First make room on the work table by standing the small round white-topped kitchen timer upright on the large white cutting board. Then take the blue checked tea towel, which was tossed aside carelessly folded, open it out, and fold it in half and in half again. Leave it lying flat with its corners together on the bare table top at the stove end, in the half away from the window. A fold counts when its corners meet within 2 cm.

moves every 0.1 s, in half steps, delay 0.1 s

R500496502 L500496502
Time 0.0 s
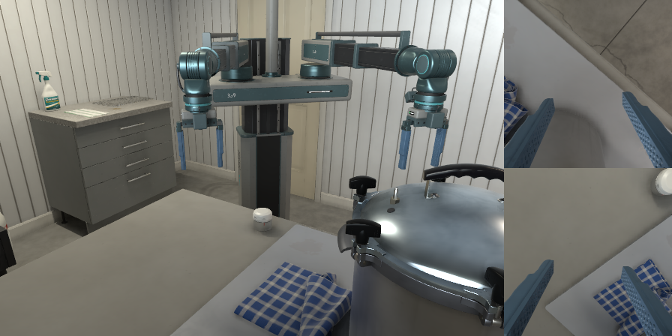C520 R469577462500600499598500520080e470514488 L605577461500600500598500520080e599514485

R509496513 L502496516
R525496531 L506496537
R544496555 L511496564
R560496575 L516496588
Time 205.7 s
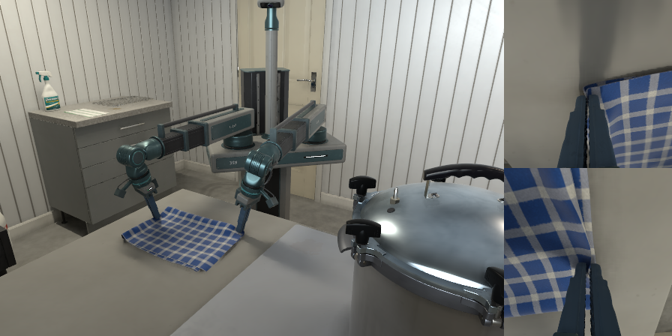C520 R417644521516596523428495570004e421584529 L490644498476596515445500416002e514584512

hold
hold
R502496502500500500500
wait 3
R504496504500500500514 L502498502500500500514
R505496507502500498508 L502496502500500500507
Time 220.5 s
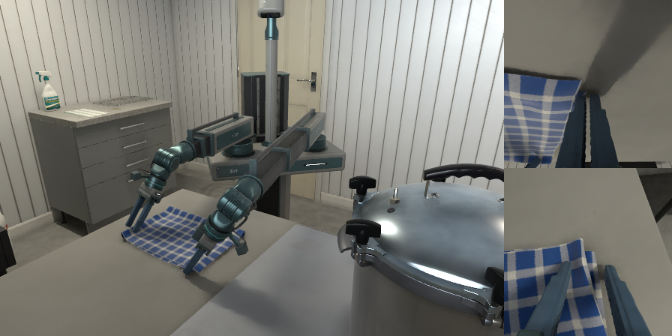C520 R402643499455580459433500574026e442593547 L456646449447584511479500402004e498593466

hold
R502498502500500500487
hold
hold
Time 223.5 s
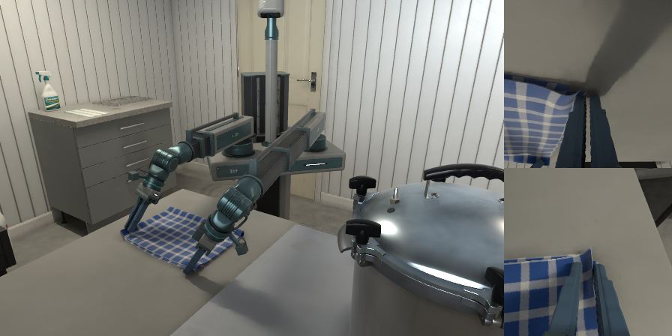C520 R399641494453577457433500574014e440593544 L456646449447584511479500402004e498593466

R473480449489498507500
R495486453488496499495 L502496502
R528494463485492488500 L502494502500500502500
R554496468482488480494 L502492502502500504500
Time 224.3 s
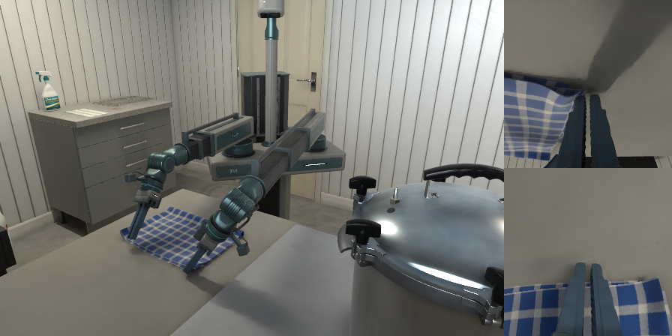C520 R413639477477573435428532561006e439593541 L456644449443582512479500402004e500593465

R573498478494486467500 L502492502
R570504482500484468504 L502492502500500502500
R570504484503482468504 L502492504500500502500
R572502484506482466504 L504494504500502502500
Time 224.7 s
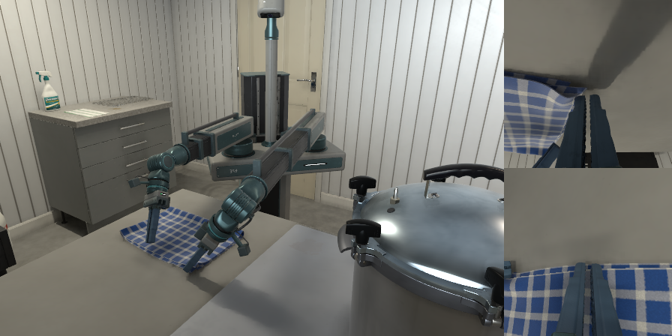C520 R429640473503574433432550553006e438593537 L456644449442580513479500402004e501593465

R572498484506484466504
R572492484508484467497 L502494502
R570488484508482467500 L502492502502502502500
R569490479511482473500
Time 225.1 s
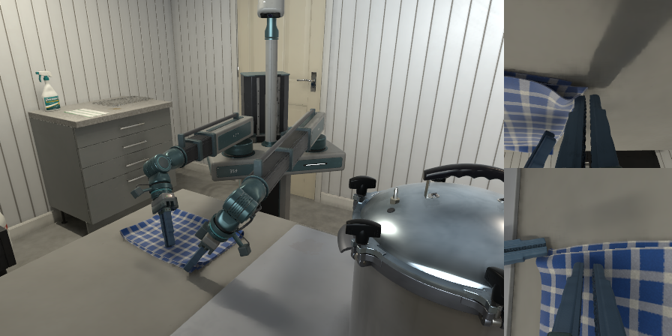C520 R445639468530574440440564548010e436593529 L456643449441580514477500403004e501593464

R563498475514480479500 L502496502
R560502470518478484500
R560502468518478486500 L502496502
R551500473517482490500
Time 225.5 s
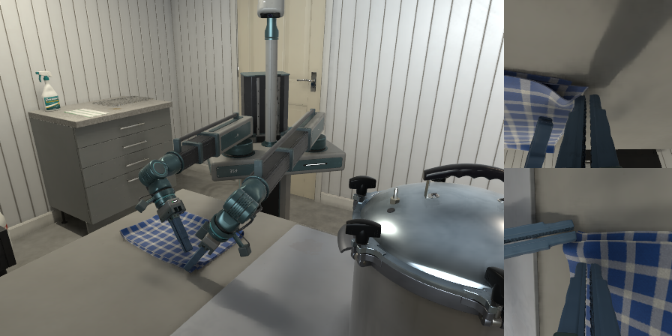C520 R460640461550575457441566547004e437593513 L457643449441580514477500403004e502593464

R540498482513486491500
R523496490509492495500
R510496497
hold
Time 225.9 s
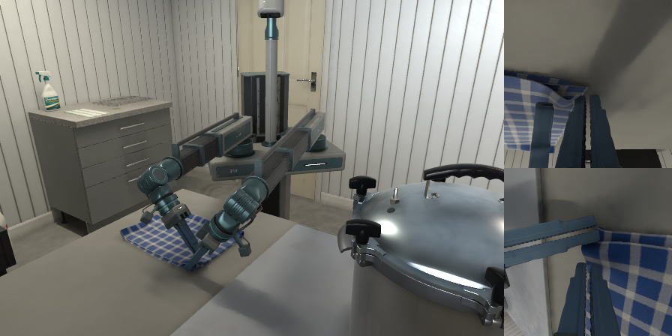C520 R464641458555576464441565548004e438593505 L457643449441580514477500403004e502593464

R502494502
hold
L498492500500498502500
L495488493499494506500
L498488496499496506500
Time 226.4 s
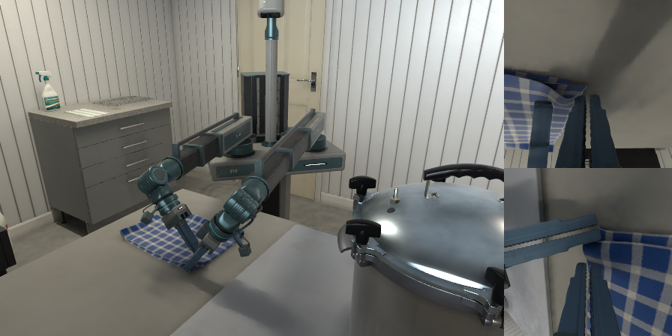C520 R464641459555576464441565548004e438593505 L456642448439578513479500402004e502593464

L505490507500502504500
L509492511500504504500
hold
hold
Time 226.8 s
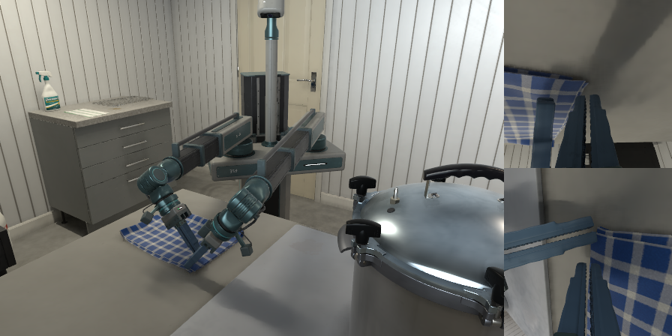C520 R464641459555576464441565548004e438593505 L457642449438577514478499403004e504593465

hold
R500498500502498502500 L500500502500500496500
R500502500502498504500 L500504504499500494500
R502506500503500506500 L500508504499500492500
R502506500505500507500 L502510502499500490500
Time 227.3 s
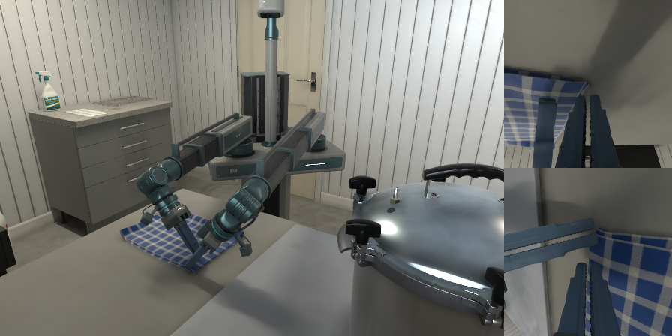C520 R464642458553578466439563548004e439593504 L457643450441580513478500403004e502593465

R500506500503500506500 L502510502497502490500
R500502500502500504500 L500506504499502492500
R500500502502500502500
hold
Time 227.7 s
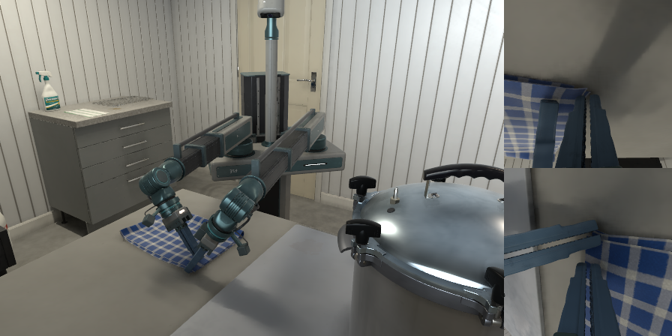C520 R464643458550580467437560550004e440593502 L457645450446583513477501403004e499593465

hold
R502496502 L502498500498500500500
R504496502
R504498504 L504498502498498498500
R504498504 L506498505
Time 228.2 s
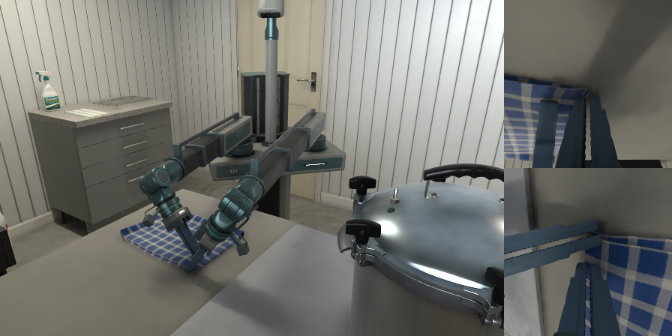C520 R464643458550580468437560550004e441593503 L457645450446583513477500403004e499593466

R505498507 L505498507
R507498507 L507498507
R505498509 L507498509
R503498506 L505498507
